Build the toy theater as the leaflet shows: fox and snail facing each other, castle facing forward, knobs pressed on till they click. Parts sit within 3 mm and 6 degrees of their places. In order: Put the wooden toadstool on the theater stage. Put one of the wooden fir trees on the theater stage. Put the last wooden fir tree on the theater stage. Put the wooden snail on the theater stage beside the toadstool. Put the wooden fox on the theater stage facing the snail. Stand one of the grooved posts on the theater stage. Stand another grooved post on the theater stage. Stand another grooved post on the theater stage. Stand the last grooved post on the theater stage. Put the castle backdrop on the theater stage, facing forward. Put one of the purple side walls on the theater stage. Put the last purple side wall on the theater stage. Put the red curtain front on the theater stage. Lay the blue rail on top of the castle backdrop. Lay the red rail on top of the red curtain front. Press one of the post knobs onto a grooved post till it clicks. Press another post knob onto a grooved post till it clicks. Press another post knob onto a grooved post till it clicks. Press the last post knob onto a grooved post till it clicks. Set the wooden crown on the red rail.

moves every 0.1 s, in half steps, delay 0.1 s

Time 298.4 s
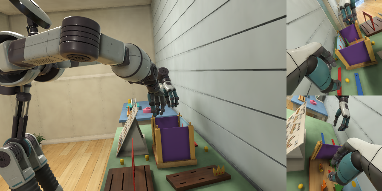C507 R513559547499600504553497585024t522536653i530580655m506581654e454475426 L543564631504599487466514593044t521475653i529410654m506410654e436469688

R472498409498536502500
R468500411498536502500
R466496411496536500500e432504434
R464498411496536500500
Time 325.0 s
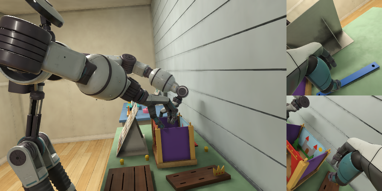C507 R521563502528595513585469542027t522534653i530581655m506581654e429481390 L536600642501600500600499504044t521475653i529410654m506410654e475489663

hold
hold
hold
hold
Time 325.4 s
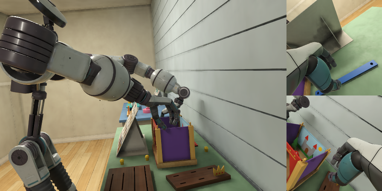C507 R522564502527595513585470542027t522534653i530581655m506581654e430482390 L538601642500600500600500504044t521475653i529410654m506410654e475489663

R502502500 L502502500
Lt500501501i500497501m500501500
Lt500510502i498487503m500513493
Lt500524502i495473502m501529472
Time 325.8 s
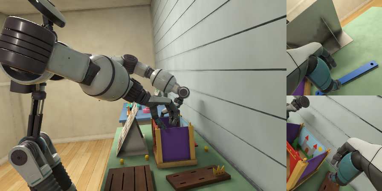C507 R522564502527595513585470542027t522534653i530581655m506581654e430482390 L538602642500600500600500504046t521476654i529408655m506411654e475489663

Lt501529500i494471499m502533450
Lt500528497i494475495m503521453
Lt500517496m501507473
Lm500501487
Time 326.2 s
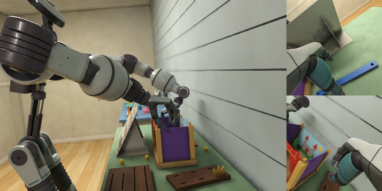C507 R522563502527595513585470542027t522534653i530581655m506581654e430482390 L537601642500600500600500504078t521508653i522374654m508446601e475489663

L500500500
Lm500499496
hold
hold
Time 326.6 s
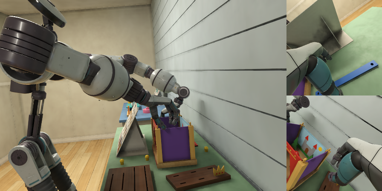C507 R522564502527595513585470542027t522534653i530581655m506581654e430482390 L537601642500600500600500504085t521514652i521370653m508446593e475489663

R500500500
hold
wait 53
L500508500t500492502i500502501
L500514500t500489502i500505502
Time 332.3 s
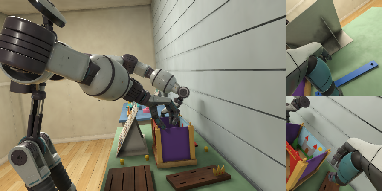C507 R522563502527595513585470542027t522534653i530581655m506581654e430482390 L537601642500600500600500504085t521514652i521370653m508445593e475489663

L502520498t500487502i500508502
L502518498t500488500i500510501
L500520498t500490500i500509500
L498520500t500491500i500507499
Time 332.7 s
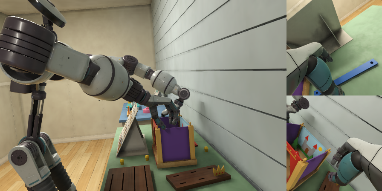C507 R522563502527595513585470542027t522534653i530581655m506581654e430482390 L538604642500600500600500504066t521499654i522381656m508445593e476491662

L500520500t500492499i500507499
L500518500t501491494i500509499
L500520500t502490487i500510496
L500522500t502490484i501510491
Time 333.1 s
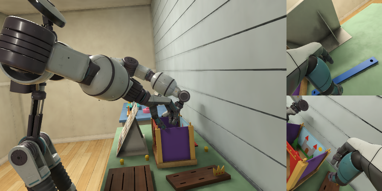C507 R522563502527595513585470542027t522534653i530581655m506581654e430482390 L538608641500600500600500504049t522488652i522391654m508445593e476494660

L500522500t501494488i502510486
L500520500t501494492i503509485
L500518500t500492496i502509490
L500520498t500496498i500504498
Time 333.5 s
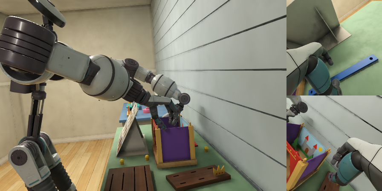C507 R522563502527595513585470542027t522534653i530581655m506581654e430482390 L538612642500600500600500504031t524477636i524406640m508445593e476497659

L500520498t500499498i499499502m500500499
L498520500t500505501i500502499m501500500
L498518502t500501500i500501498
L498514502t500496500m500500501
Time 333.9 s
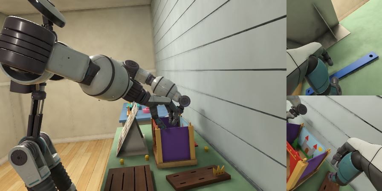C507 R522564502527595513585470542027t522534653i530581655m506581654e430482390 L538617641500600500600500504026t524474633i524410637m508445592e477500657

L500508500i500502499
L500502500t501497499i501504499m500500499
Lt500495498i501508497m500500496
Lt500499500i500501500m500501500
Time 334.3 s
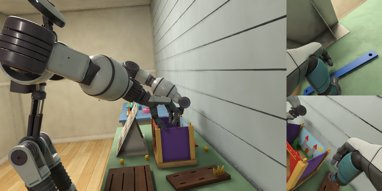C507 R522563502527595513585470542027t522534653i530581655m506581654e430481390 L537618641500600500600500504021t524470633i525413635m508445593e477501656

Li500501500m500500501
L500504500i500497502m500500502
L500508498i500499501
L500512496m500500501
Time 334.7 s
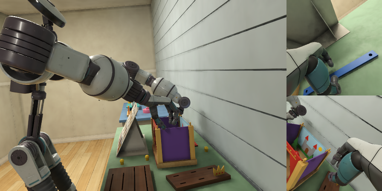C507 R522563502527595513585470542027t522534653i530581655m506581654e430481390 L537619642500600500600500504018t524469633i526416635m509446592e477501656

L500514494500502500500
L500514496
L500516496
L500514500
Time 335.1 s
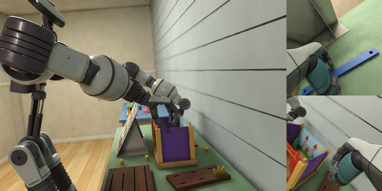C507 R522564502527595513585470542027t522534653i530581655m506581654e430482390 L537621641500600500600500504019t524469633i526415635m509446593e477503655

L500514500
L500510502
hold
hold
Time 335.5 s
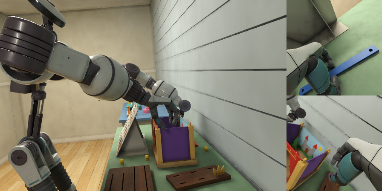C507 R522563502527595513585470542027t522534653i530581655m506581654e430482390 L537624641500600500600500504019t524469633i526415635m509446593e477506653

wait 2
L500502500
hold
L500504500
hold
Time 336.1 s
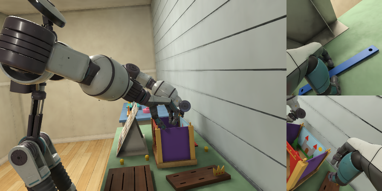C507 R522564502527595513585470542027t522534653i530581655m506581654e430482390 L537624641500600500600500504019t524469633i526415635m509446593e477506653

L500502500
L500502500
hold
L500504500
hold
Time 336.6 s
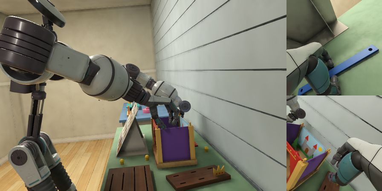C507 R522563502527595513585470542027t522534653i530581655m506581654e430481390 L537625641500600500600500504018t524469633i526415635m509446593e477506653

hold
Li499499500
hold
Li499499501
hold
Lt500498500i500500501
Lt500495500i500504501
hold
Li501505500
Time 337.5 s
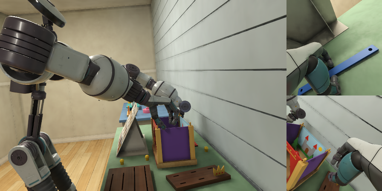C507 R522563502527595513585470542027t522534653i530581655m506581654e430482390 L537625641500600500600500504016t524467633i525415635m509446593e477507653

Li501505500
L502502500t500499500i501505500
Lt500498500i500504501
Lt500499500i500499500
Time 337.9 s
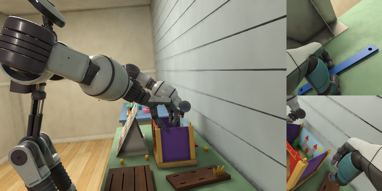C507 R522564502527595513585470542027t522534653i530581655m506581654e430482390 L537625641500600500600500504010t524464633i527422635m509446593e477507653

Lt500500499i500501499m500500499
Lt500499499i500502499m500501496
hold
L500502500t500498499i500503499m500500496
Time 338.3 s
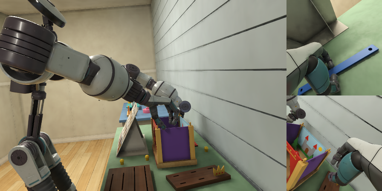C507 R522564502527595513585470542027t522534653i530581655m506581654e430482390 L537625641500600500600500504009t524464633i526423634m509446591e477507653

Lt500497499m500500496
Lm500500496
Li500503500m500500496
Lm500500496
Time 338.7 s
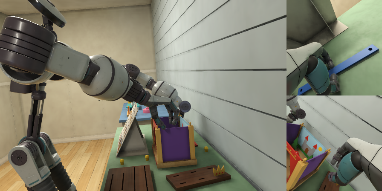C507 R522563502527595513585470542027t522534653i530581655m506581654e430482390 L537625641500600500600500504008t524463633i526423634m509446586e477507653

hold
L500504500t500497499m500499497
hold
L500502500
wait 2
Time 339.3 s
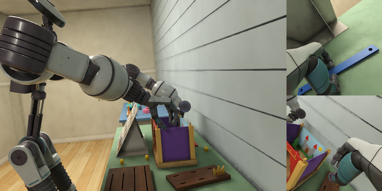C507 R522564502527595513585470542027t522534653i530581655m506581654e430482390 L537625641500600500600500504008t524463633i526424635m509445581e477507653

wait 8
L500498500
L500494500
L500488500
L500484500i501504499
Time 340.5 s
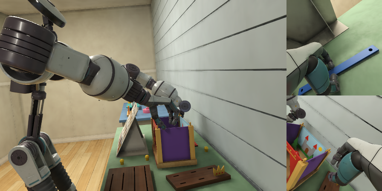C507 R522564502527595513585470542027t522534653i530581655m506581654e430482390 L537624641500600500600500504008t524463633i526424635m509445581e477506653

L500480502
L498480502
L498480500t501496499
L500480498
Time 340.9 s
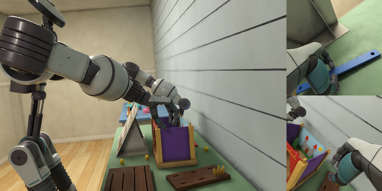C507 R522563502527595513585470542027t522534653i530581655m506581654e430481390 L537620641500600500600500504008t524463633i527425635m509445581e477503655

L500480498
L498482500
L498488502
hold
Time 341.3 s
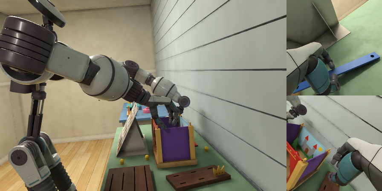C507 R522563502527595513585470542027t522534653i530581655m506581654e430482390 L537616641500600500600500504007t524463633i527425635m509445581e476500657

hold
hold
L502502492
L502502484
L504504480
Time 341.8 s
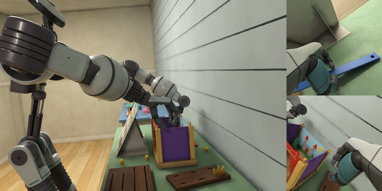C507 R522563502527595513585470542027t522534653i530581655m506581654e430482390 L537616640500600500600500504007t524462633i527425635m509445581e476500658

L504502480
L504502480
L502502480
L499502478
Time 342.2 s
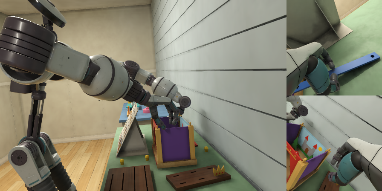C507 R522563502527595513585470542027t522534653i530581655m506581654e430482390 L538617636500600500600500504007t524462633i527425635m509445581e477501655

L499504478
L499504478
L500506480t500496499i500504498
L500510486
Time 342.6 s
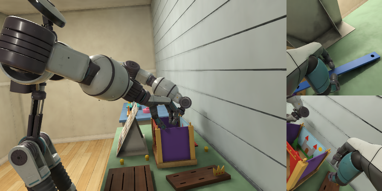C507 R522563502527595513585470542027t522534653i530581655m506581654e430481390 L538617632500600500600500504007t524462633i527425635m509445581e478501653

L500516492
L500518496
L500516500
L500512500
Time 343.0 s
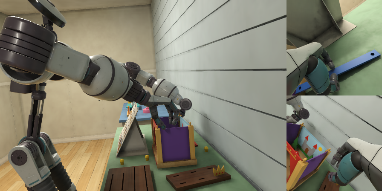C507 R522564502527595513585470542027t522534653i530581655m506581654e430482390 L538620630500600500600500504007t524462633i527425635m509445581e479503651

hold
hold
hold
hold
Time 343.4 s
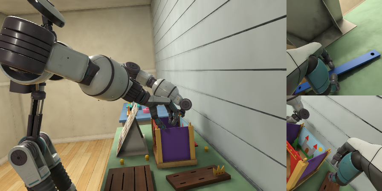C507 R522564502527595513585470542027t522534653i530581655m506581654e430482390 L538620630500600500600500504007t524463633i527425635m509445581e479503651

L502502500
hold
hold
hold
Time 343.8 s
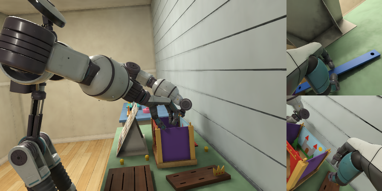C507 R522564502527595513585470542027t522534653i530581655m506581654e430482390 L538620630500600500600500504007t524462633i527425635m509445581e479503651

L500500500
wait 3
L500502500t501498500i501503499
L500506498t500499500i500501500
L500510498t500501500i500499500
hold
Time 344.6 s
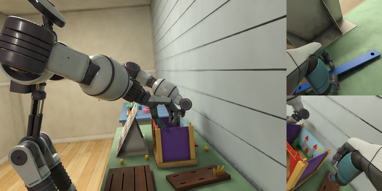C507 R522563502527595513585469542027t522534653i530581655m506581654e430481390 L538620630500600500600500504007t524462633i527425635m509445581e479503651

Lt500502500i500499500
Li500498500
Lt500504500i499496500
L500502500t500508501i499491500m500501504
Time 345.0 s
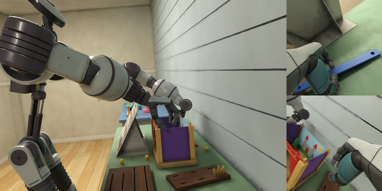C507 R522564502527595513585470542027t522534653i530581655m506581654e430482390 L538621630500600500600500504009t524464633i527423635m509445581e479504651

Lt500510501i498488500m500500507
Lt500505500i499493500m500500508
Lt500500499m500500507
Lm500500505
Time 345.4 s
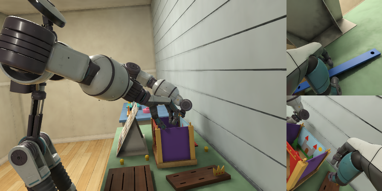C507 R522563502527595513585470542027t522534653i530581655m506581654e430481390 L538621630500600500600500504024t524473634i525412635m509446587e479504651

hold
Lt500499500
L500496500m500500501
L500492500
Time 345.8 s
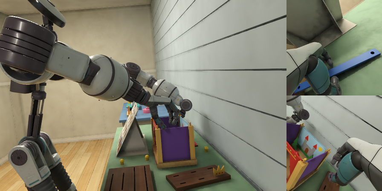C507 R522563502527595513585470542027t522534653i530581655m506581654e430481390 L538621630500600500600500504022t524471633i525412635m509446592e479504651

L500486502
L500482502
L500478502
L500474498
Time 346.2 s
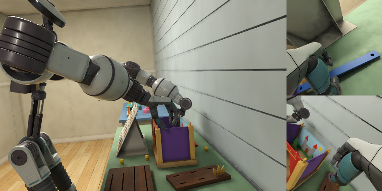C507 R522563502527595513585470542027t522534653i530581655m506581654e430482390 L538618630500600500600500504022t524471633i525412635m509446593e479502652

L498476498
L500480498
L500486500
hold
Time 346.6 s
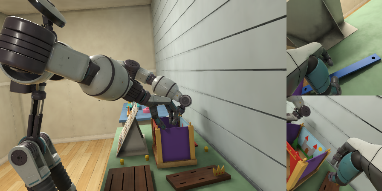C507 R522563502527595513585470542027t522534653i530581655m506581654e430481390 L538614629500600500600500503022t524471633i525412635m509446593e478499654

L500496502
hold
hold
hold
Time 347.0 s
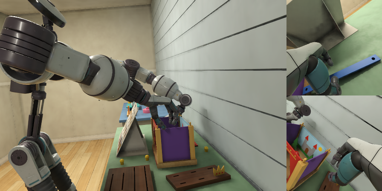C507 R522563502527595513585470542027t522534653i530581655m506581654e430482390 L538613630500600500600500504022t524471633i525412635m509446593e478498655

Lt500501502i500498503m500500501
Lt501508511i499489513m499498516
Lt501522519i501473519m498481543
Lt500534517i503465514m497444556
Lt500534507i506472504m498430542
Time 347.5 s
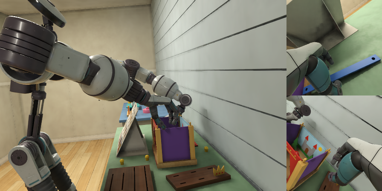C507 R522563502527595513585470542027t522534653i530581655m506581654e430482390 L538613630500600500600500504052t525486649i524391653m507437625e478498655

Lt497521500m499445517
Lm500474501
Lm500491499
hold
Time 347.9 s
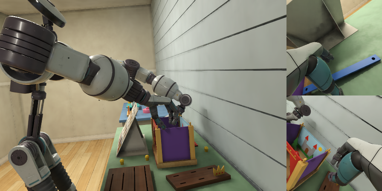C507 R522563502527595513585470542027t522534653i530581655m506581654e430482390 L538613630500600500600500504119t522514652i530374655m505372655e478498655

Li500498499m500501500
L500506502498500500500t500497501i500502500m500505500
L500512504494502500500t500496501i500502500
L500518506490504500500m500505500
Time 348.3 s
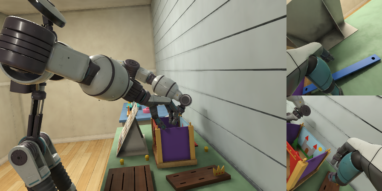C507 R522563502527595513585470542027t522534653i530581655m506581654e430481390 L538613630500600499600500504116t522512652i530379656m505373654e478498655

L500520506488504498500t499495501m500505500
L500520506490504498500t499494500m500505500
L498516508492502500500m500505500
L498510504494502500500t500496500i500490497m500505500
